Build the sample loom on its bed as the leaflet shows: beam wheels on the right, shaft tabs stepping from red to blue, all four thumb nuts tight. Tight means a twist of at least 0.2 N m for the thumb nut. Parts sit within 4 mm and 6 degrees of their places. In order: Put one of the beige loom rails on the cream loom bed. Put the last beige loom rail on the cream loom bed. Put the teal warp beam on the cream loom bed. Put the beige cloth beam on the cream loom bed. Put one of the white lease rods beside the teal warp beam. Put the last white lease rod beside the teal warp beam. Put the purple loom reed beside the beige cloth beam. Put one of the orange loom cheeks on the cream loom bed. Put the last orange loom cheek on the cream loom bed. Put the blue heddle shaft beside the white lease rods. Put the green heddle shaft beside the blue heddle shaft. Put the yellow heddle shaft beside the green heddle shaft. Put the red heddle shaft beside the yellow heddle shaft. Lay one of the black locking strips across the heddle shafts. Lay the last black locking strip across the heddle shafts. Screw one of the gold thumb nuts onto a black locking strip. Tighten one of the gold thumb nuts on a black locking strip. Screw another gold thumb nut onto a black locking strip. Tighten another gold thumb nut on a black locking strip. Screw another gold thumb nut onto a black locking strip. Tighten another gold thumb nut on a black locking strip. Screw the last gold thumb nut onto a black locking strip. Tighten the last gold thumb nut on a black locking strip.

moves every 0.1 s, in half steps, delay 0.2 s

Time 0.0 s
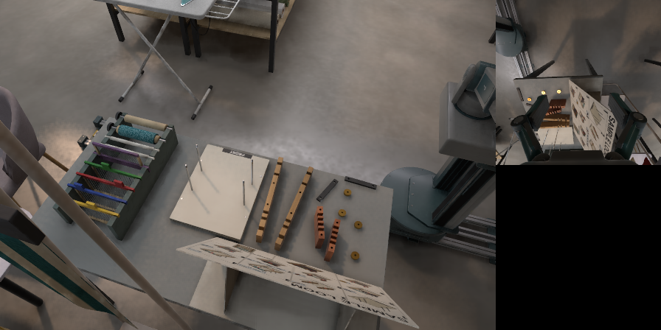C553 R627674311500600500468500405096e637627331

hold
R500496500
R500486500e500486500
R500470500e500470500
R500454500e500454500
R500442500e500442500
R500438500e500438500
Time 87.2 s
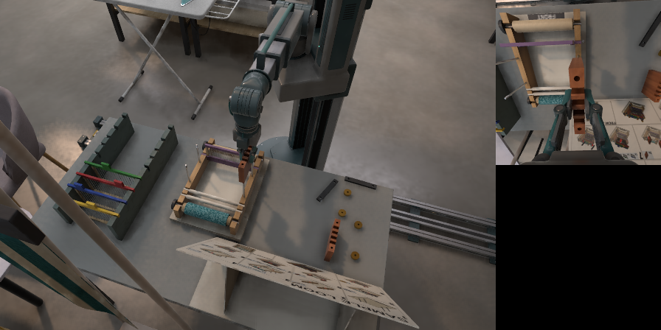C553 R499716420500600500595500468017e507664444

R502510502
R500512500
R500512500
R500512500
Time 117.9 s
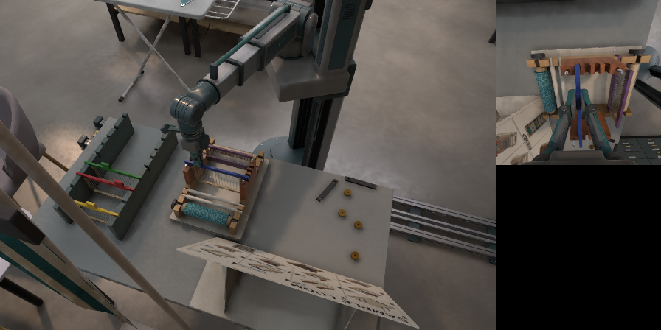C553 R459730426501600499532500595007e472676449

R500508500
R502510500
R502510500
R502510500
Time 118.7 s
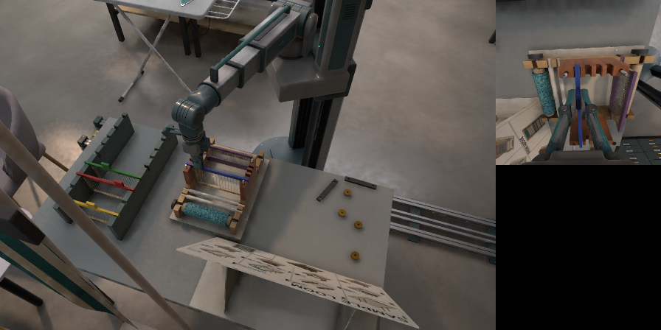C553 R460733426501600499532500595007e472678449

hold
R500500500500500498514
R500500500500500498513
hold
hold
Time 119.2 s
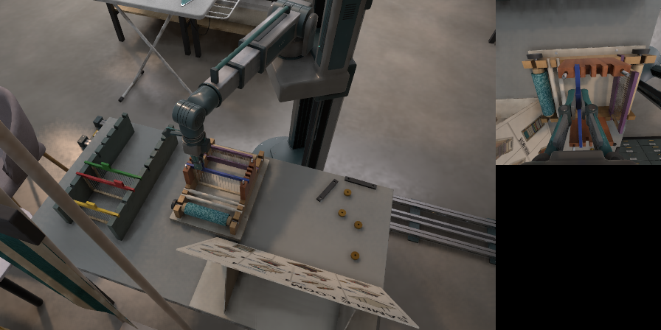C553 R460734426501600499532500595007e473679449

hold
hold
R500490500
R500472500
R494446503
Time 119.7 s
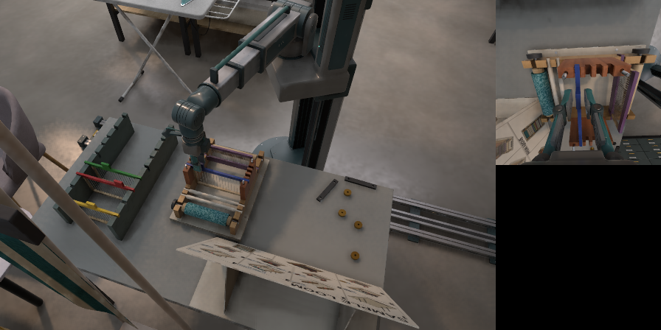C553 R460734426501600499532500595020e472679449

R484422504
R458410505
R426416506
R398436510
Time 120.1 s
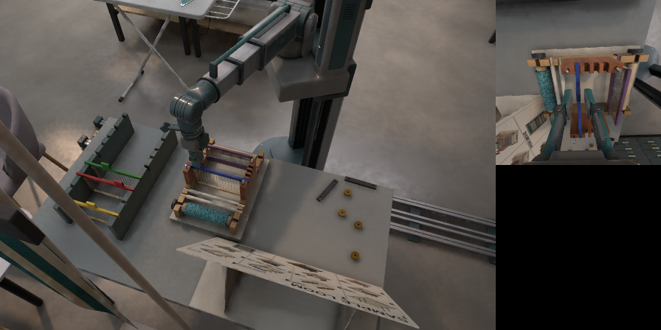C553 R459726427501600499532500595020e471672449

R381460512
R373484513
R366500511500500502500
R366512511
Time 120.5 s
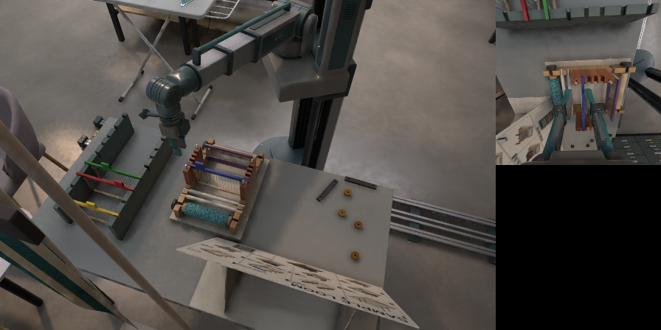C553 R444714428502600499532500595020e458662449

R368522511
R370530511
R372538511
R372546511
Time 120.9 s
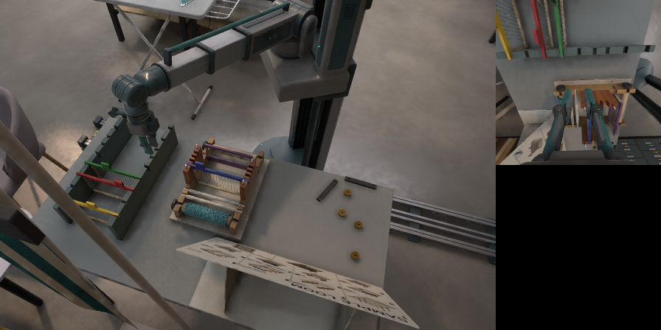C553 R421715430501600499532500595020e437663449

R377552512
R381554514
R385554513
R398548510
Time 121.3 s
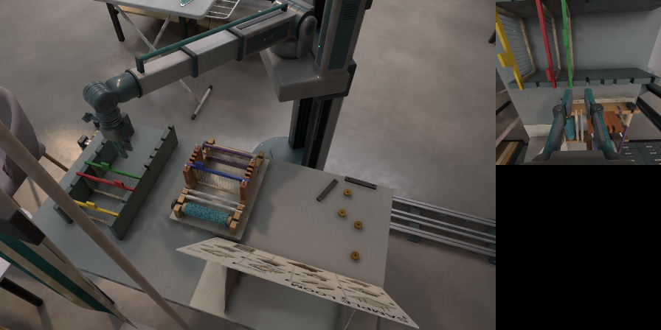C553 R399723431501600499532500595020e417669449

R420538507
R446526506
R472514503
R490508501
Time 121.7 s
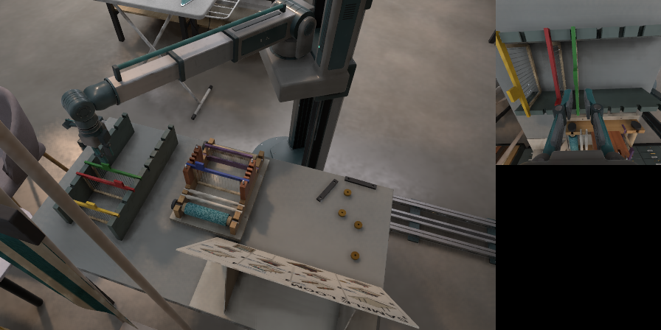C553 R381731433501600499532500595020e400676450

R498504500
hold
hold
R498512498
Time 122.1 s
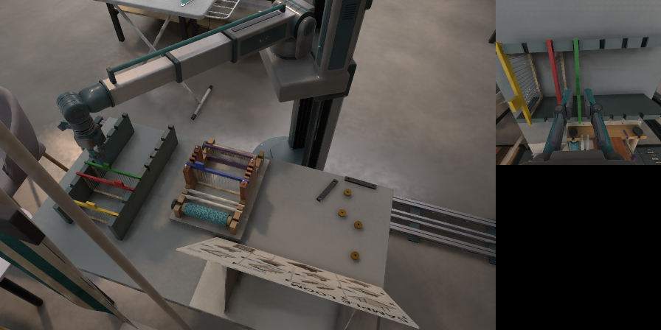C553 R378733433501600499532500595020e397678450

R498526496500500502500
R498540496
R500546498
R500542498
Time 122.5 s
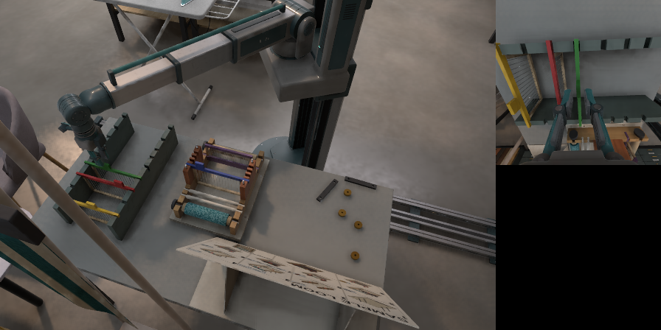C553 R377736433500600499532501595020e397679450

R500532498
R500520500
hold
hold
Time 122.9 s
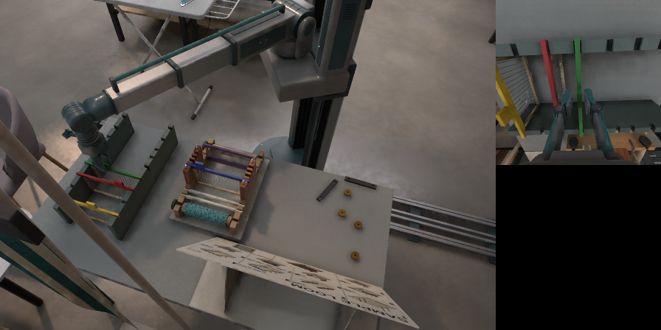C553 R377743433500600499532501595020e397686450

hold
hold
R500500500502500500480
hold
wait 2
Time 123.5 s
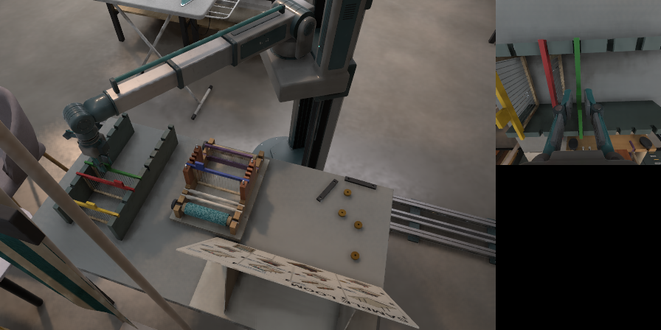C553 R377743433500600500532500595020e397687450

hold
hold
R500490498
R500474500
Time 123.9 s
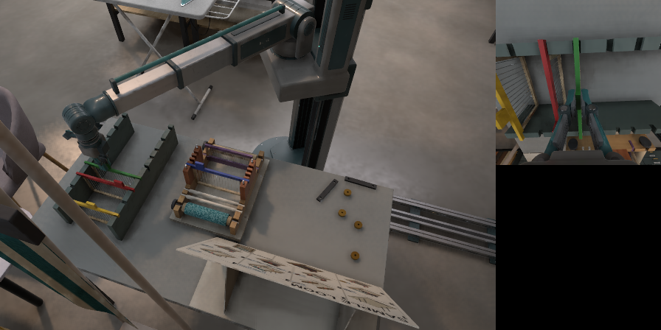C553 R377743433500600500532500595007e397687449

R502446500
R502418502498500500500
R500394504
R500376502
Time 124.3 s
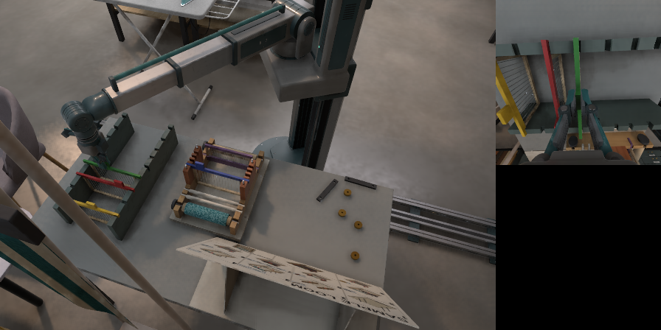C553 R377740433500600500532500595007e397683449

R504370502
R512370501
R532376500
R558388497
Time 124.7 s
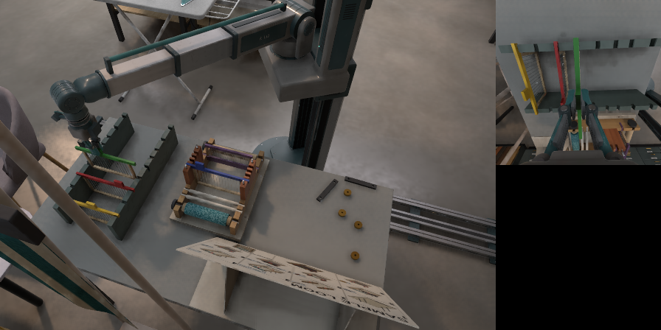C553 R377720433500600500532500595007e397666450

R586406494
R606430490
R617454489
R626474490
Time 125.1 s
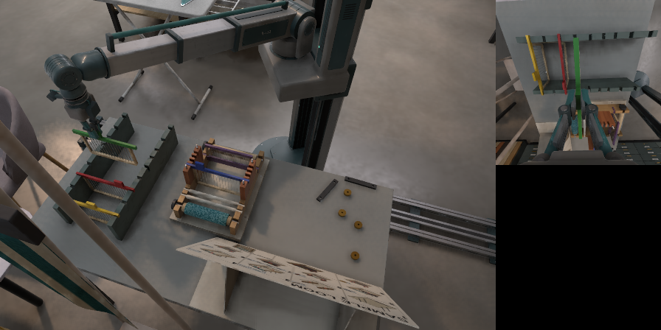C553 R386700433500600500532500595007e405648450

R630488493
R634498495
R634504495
R632510493
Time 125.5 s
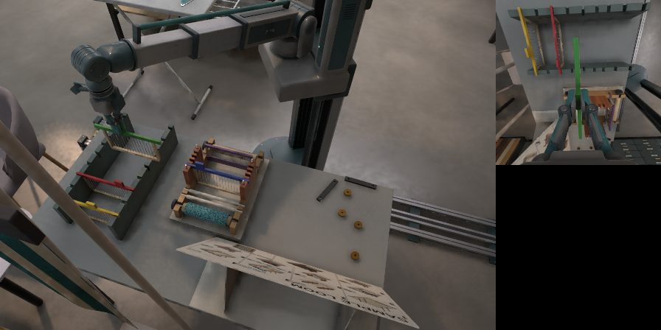C553 R407694431500600500532500595007e425643449

R632510491
R634512489
R633512487
R631512487
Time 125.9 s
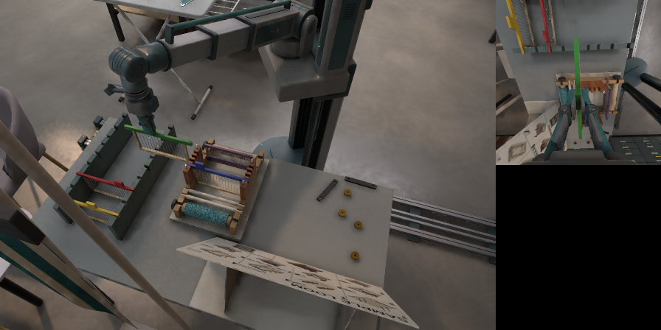C553 R430695430500600500532500595007e446645450

R628510489
R626508492
R612506493
R590506494
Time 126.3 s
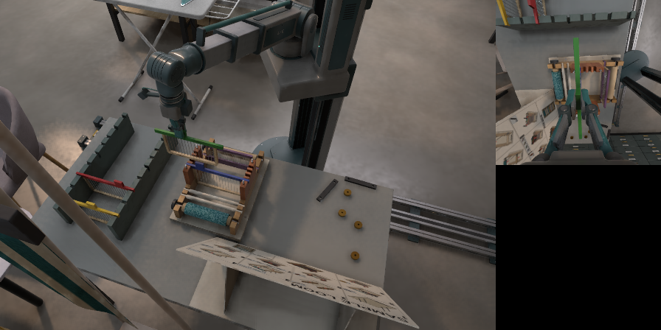C553 R453697428499600500532500595007e467647449

R558508495
R530508497
R510508499
R502508500
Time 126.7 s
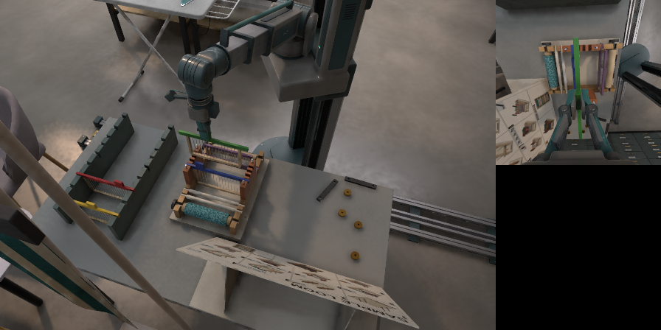C553 R470698427499600500532500595007e481648449

hold
hold
hold
R498514498
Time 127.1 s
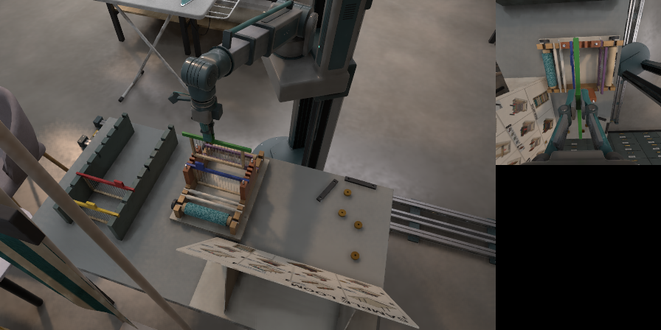C553 R471699427500600500532500595007e482650449

R498532498
R498554498
R498570500
R500584500
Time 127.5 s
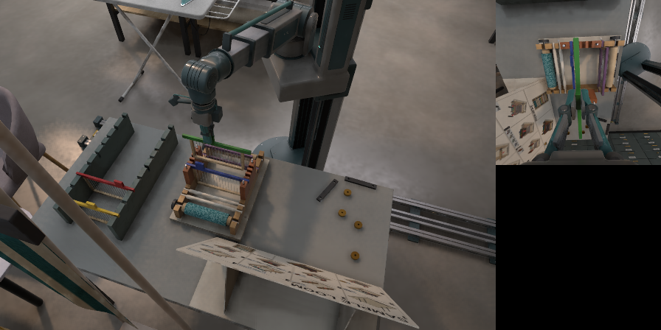C553 R471703427500600500532500595007e482651449

R500592500
R502592500
R502584502
R500562502
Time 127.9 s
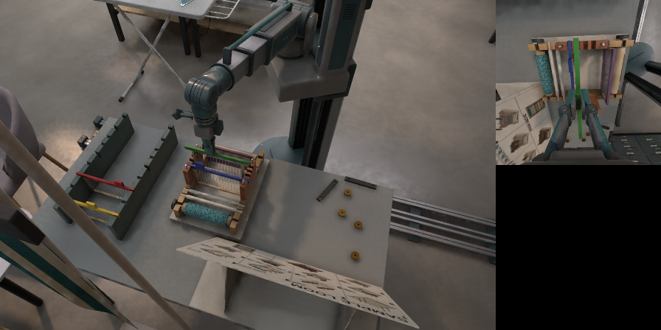C553 R470717427500600500532500595007e482663449

R500538500
R498518500
R498510498
R498508500
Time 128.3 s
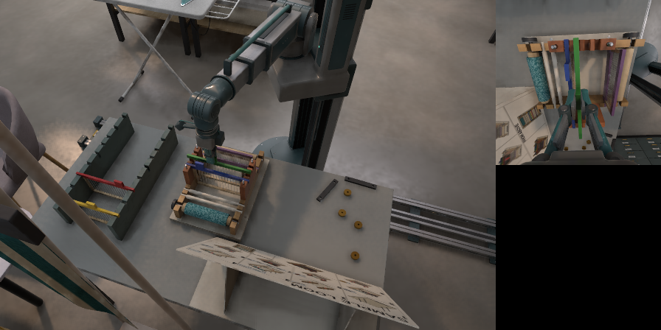C553 R471728427500600500532500595007e482673450

R500508500
hold
hold
hold
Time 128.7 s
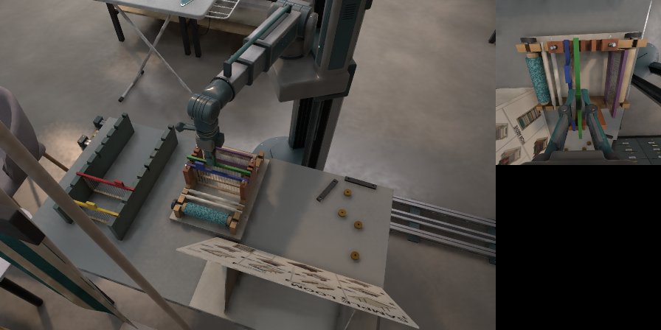C553 R470729427500600500532500595007e482675450

hold
R500502502
R498504502
R498508502
R498510502
R500510502
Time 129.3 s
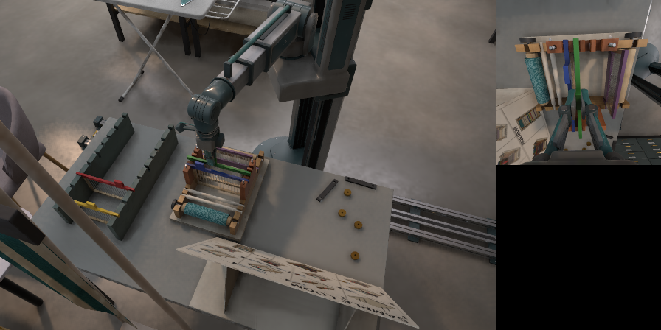C553 R470730427500600500532500595007e482675450

R500508502
R500508500
R500510500502500498500
R500510500
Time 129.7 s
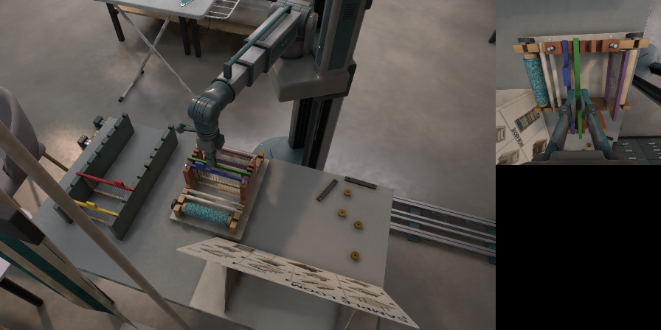C553 R470731428500600499532500595007e482677450

R500510500
R500510500500500500500
R500510500
hold
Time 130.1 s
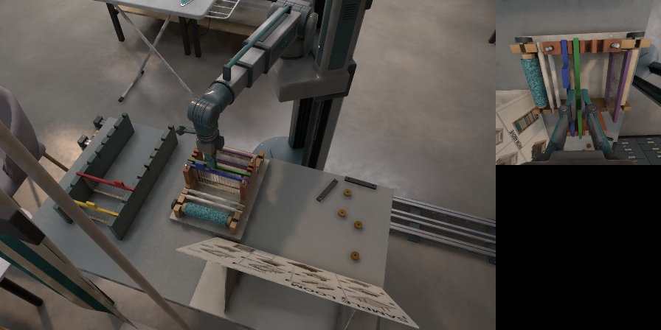C553 R470733428501600500532499595007e482678450

hold
hold
hold
R500500500500500500514
R498500500500500500513
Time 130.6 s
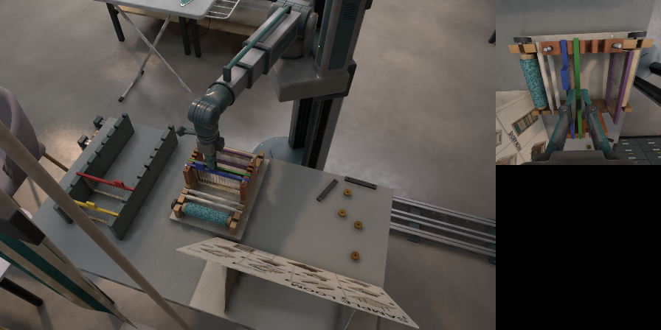C553 R470734428501600500532500595007e482679450

hold
hold
hold
hold
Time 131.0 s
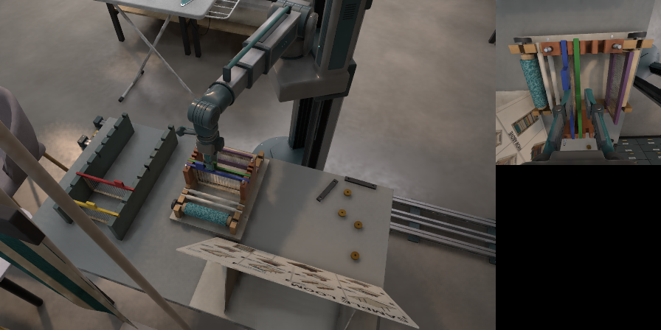C553 R470734428501600500532500595020e482679450

R502492500
R502474500
R496450498
R485424496
R462416486
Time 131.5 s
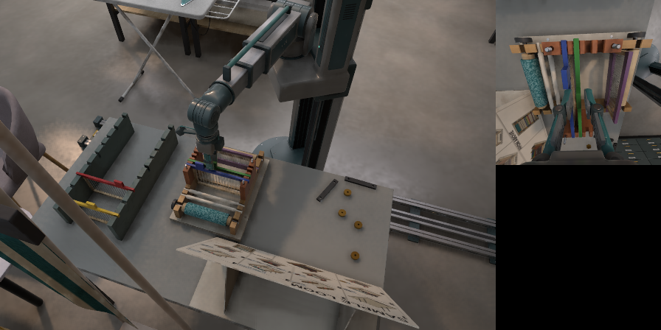C553 R470733428501600500532500595020e482678450

R431424474
R403446465
R385468461
R379486460
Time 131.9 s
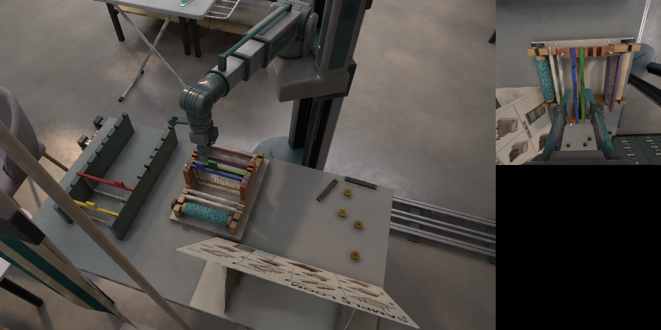C553 R465720426500600500532500595020e477667448

R376500458
R376508456
R374510456
R374508456
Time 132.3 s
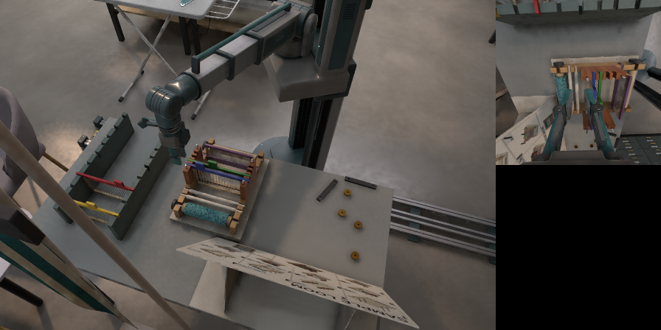C553 R445716418501600500532499595020e458663439

R372508456
R372510456
R370512458
R373512460
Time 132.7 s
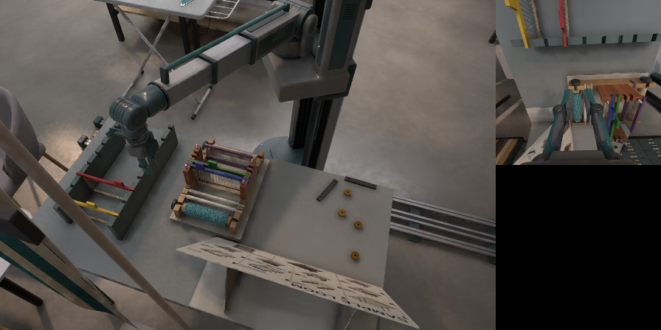C553 R423717411501600500532499595020e438664431

R373512462
R375516462
R379520460
R389530460
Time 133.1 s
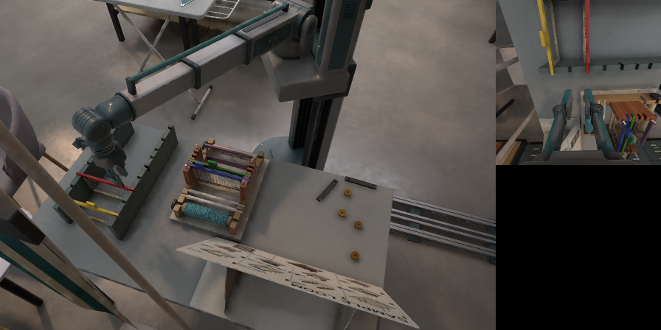C553 R401719403501600500532499595020e417665422

R400544467
R425554476
R454556485
R479548490
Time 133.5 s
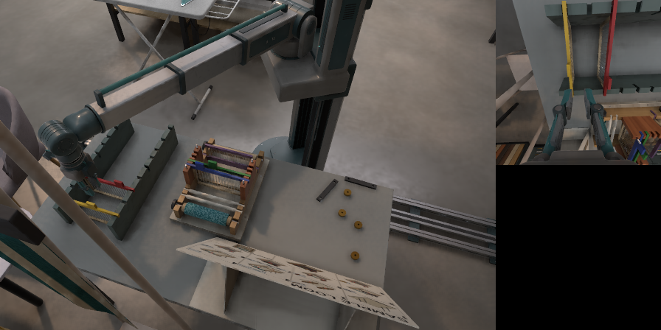C553 R381724397501600500532499595020e398669415

R494530497
R498516498
R500506500
hold
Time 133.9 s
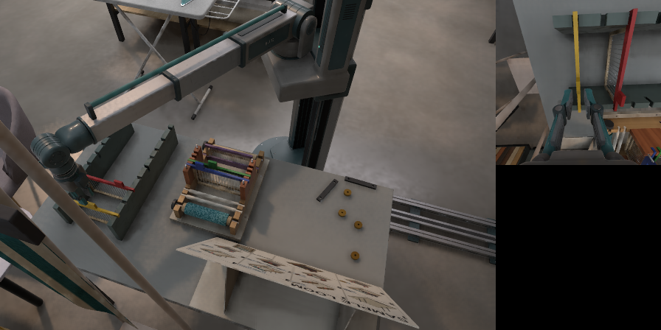C553 R375732394501600500532499595020e392677413

hold
R500512500
R500526500
R500542500
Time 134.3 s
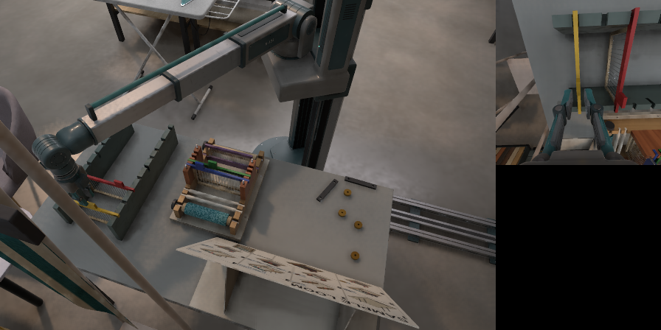C553 R375733394501600500532500595020e392678413

R500548498498500500500
R500542500
R500534500
R500520500
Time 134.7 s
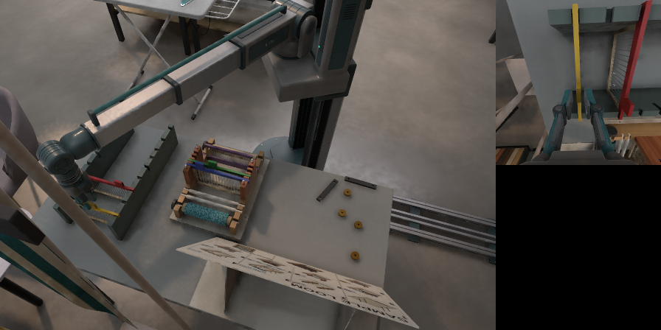C553 R375740394501600500532500595020e393683413

R500510500
hold
hold
R500500500500500500480
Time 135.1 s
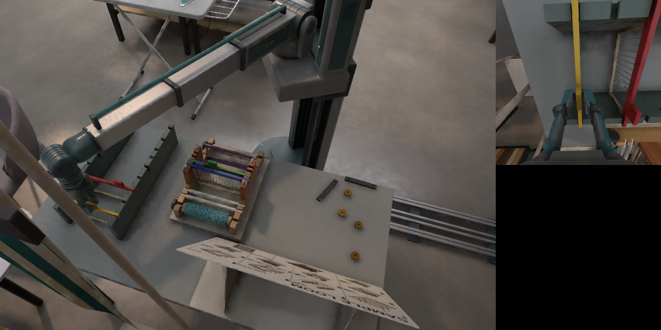C553 R375744394500600499532501595020e393687413

hold
hold
hold
hold
hold
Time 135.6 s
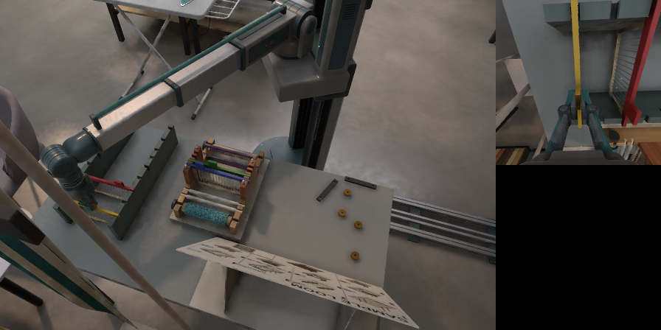C553 R375744394500600499532501595007e393687413

R500496500
R500480500
R500456500
R502422500
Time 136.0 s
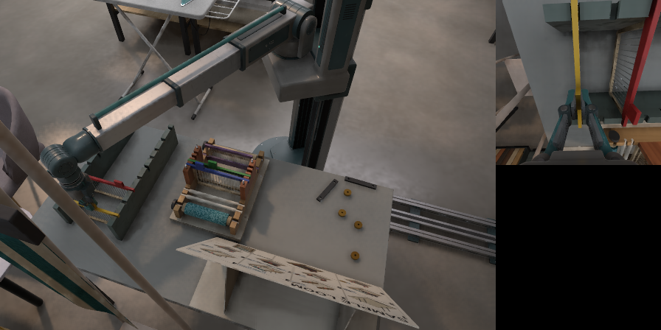C553 R375743394501600499532500595007e393687413

R502396500
R502374502
R504364502
R515362504
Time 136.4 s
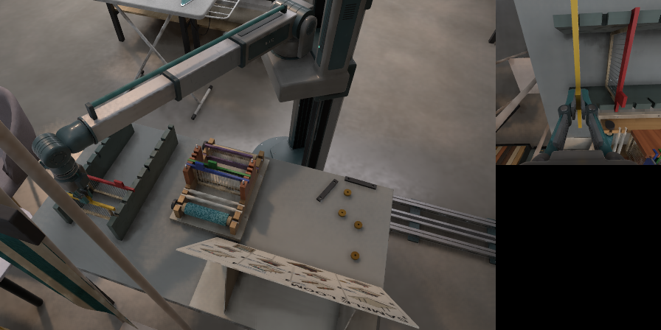C553 R375730394500600499532501595007e393677413

R529366505
R552378514
R575392524
R598412533
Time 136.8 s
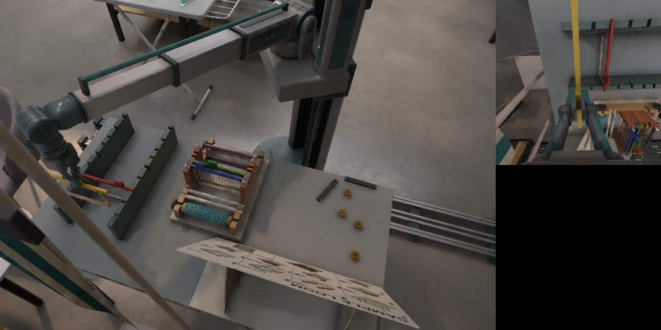C553 R378706395500600499532501595007e395656414

R615430537
R625450540
R630462543
R634474543502500500500
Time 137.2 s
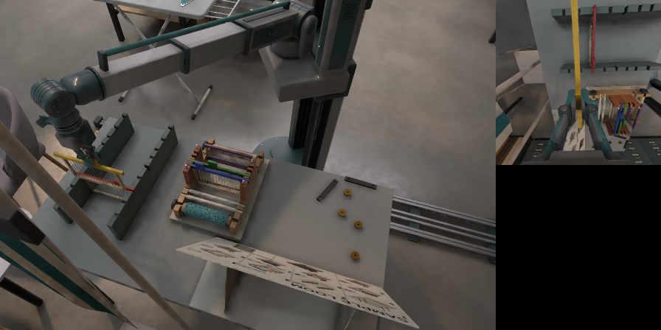C553 R395691401500600499532501595007e409641419

R634480543
R634492543
R632502543
R634510543
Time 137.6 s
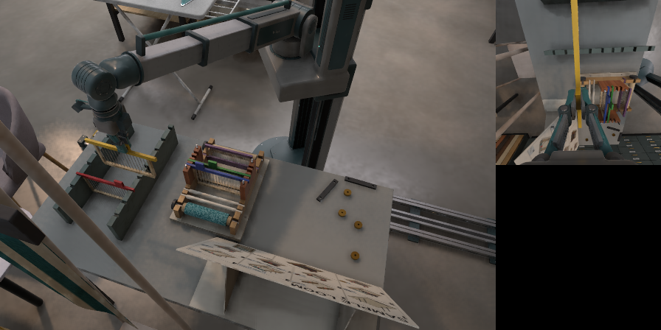C553 R418687408500600500532500595007e431637427

R636516541
R637520539
R635522537
R631526537
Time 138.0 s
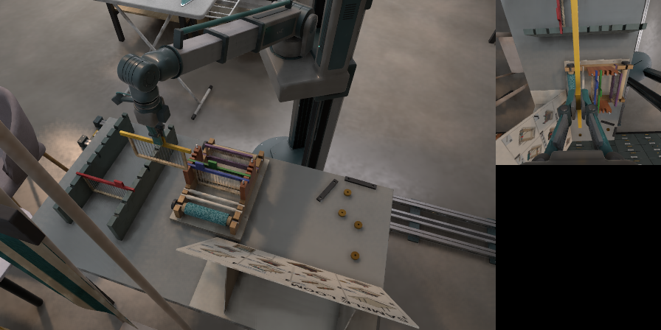C553 R441688416500600500532500595007e452639435

R629532540
R625534540
R617534541
R598528533
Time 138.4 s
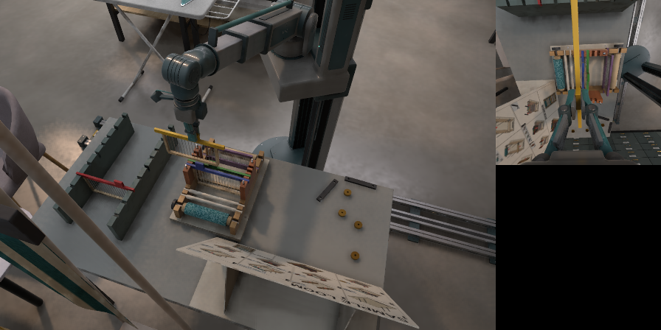C553 R464693422500600500532500595007e473643443

R573520524
R544514513
hold
R506508501
